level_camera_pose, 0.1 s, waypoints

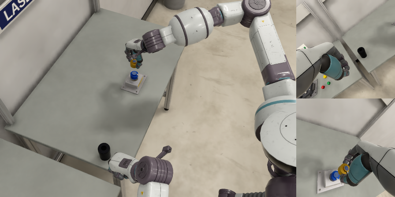R -25 1073 974, 0 100 1, -57 0 82, 34, tips 22 29 153, 30 85 155, 6 81 155. L -45 1019 376, -1 100 1, 89 1 -46, 0, tips 21 -51 153, 30 -66 154, 6 -64 154. Camera 1243, 3 82 57, 100 -4 0
R494768494500600501443500582034t500500500i500500500m500500500 L489755344499600501589501454000t500500500i500500500m500500500

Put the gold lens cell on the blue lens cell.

R494773494500600500444500583020t501510498i500493498m500496499 L489755344500600500588500453000t501498498i500502500m500501501
